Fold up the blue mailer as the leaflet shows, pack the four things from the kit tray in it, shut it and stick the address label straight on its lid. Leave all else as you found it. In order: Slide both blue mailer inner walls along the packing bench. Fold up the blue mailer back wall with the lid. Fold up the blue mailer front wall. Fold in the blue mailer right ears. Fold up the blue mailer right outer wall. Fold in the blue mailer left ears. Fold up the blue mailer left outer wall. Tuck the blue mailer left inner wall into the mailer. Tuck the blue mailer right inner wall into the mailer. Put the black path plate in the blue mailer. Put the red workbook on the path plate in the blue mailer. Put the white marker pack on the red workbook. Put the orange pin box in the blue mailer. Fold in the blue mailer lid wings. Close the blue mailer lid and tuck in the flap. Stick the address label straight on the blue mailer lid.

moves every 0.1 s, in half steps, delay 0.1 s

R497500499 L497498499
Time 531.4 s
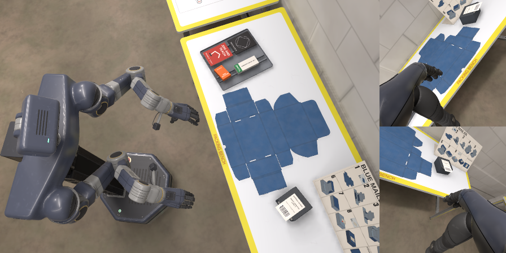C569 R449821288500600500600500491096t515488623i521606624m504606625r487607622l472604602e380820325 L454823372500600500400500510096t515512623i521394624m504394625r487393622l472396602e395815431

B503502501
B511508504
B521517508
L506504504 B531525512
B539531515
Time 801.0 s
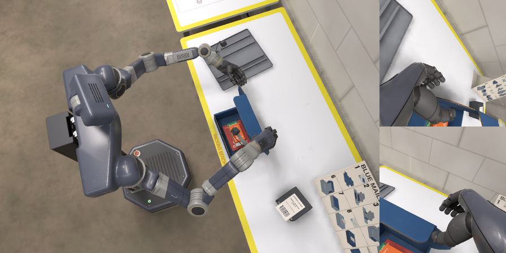C569 R539809348497589546590482541046t514516625i521577625m504578626r488579622l470591609e470820280 L522838430539511408431438464060t515491624i521416626m504415625r488416622l473413609e405829461

R523526442515514544500 L498484501515500517500
R523522469508526543500 L500484496515500517500
R521520488503536543500 L499484494513500518500
R520522495501540542500 L501484493515500517500
R519522497498540541500 L502484490516500519500
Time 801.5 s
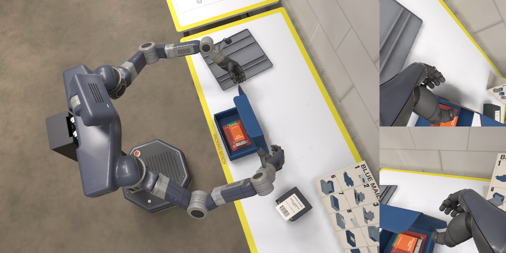C569 R546816334472573562596519520046t514516625i521577625m504578626r488579622l470591609e472815279 L522835431535531412443432453060t515491624i521416626m504415625r488416622l473413609e411815467

R519520497498540541500 L502484490515500517500
R519520497500540540500 L502484490515500517500
R518524500501538542500e516472519 L502484490515500517500
R513536505500538540500e514478520 L502484490515500517500
R509552513500536536500e511496526 L501486488513500518500
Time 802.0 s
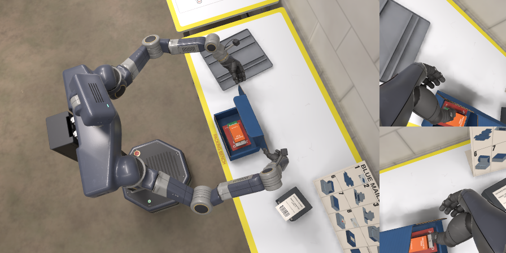C569 R551821334470562572584554489046t514516625i521577625m504578626r488579622l470592608e475810282 L523832428529548417454431444060t515491624i521416626m504415625r488416622l473413609e418805466

R504548513499526525500e506502522 L500488491512500514500
R499522507499512512500
R496502502
hold
hold
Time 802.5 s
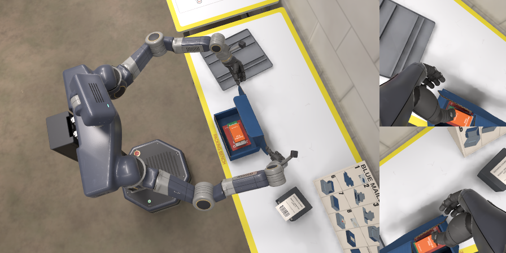C569 R553830336473557578568569474046t514516625i521577625m504578626r488579622l470592608e476810286 L523830427524557421460432438060t515491624i521416626m504415625r488416622l473413609e423798464

hold
hold
R498496501 L499498498
hold
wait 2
Lt516486500i500494500m500485500r500486499l501493498
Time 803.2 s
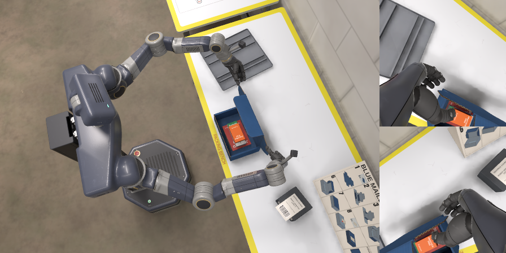C569 R553830337473557578568569474046t514516625i521577625m504578626r488579622l469592608e476810286 L523830427524557421460432439060t515491624i521416626m504415625r488416622l473413609e423798464

Lt515482501i501485498r500485499l500487495
Lt514471495i502485498m501485499r499485498l499487495
Lt510471492i502485497m501484498r499485497l498488494
Lt508472490i502485496m500485497r499487497
Lt506479492i502485495m500485496r500490498l499495497
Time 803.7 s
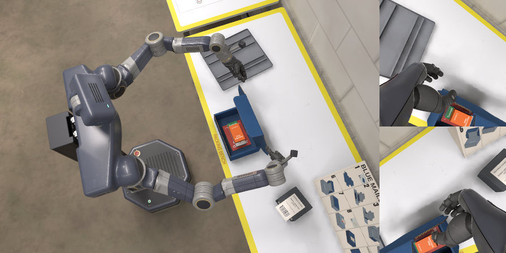C569 R553830337473557578568569474046t514516625i521577625m504578626r488579622l469593608e476810286 L523830427524557421460432439046t537453618i523394622m505389624r487391619l471396602e423798464

Lt504487495i502486494m500485495r500493498l499498499
Lt504494497i501486493m500486495r500494499
Li501487492m500489496r499495499l500499500
Lt508500497i501489492m500492497r499495499l499499499
Lt514499495i501491493m500494498r500497499l499499500
